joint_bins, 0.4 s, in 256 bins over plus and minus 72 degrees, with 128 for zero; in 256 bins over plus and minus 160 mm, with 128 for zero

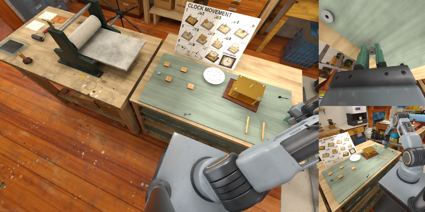R joints 38 55 78 0 48 -7, 494 -336 50, 0 0 -100, 50 86 0, 19. Torso joints 522. Base. Camera -3 191 729, 40 17 -90, 39 -92 0

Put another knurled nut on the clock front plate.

123 126 125 127 133 91 1 128 128 128 128
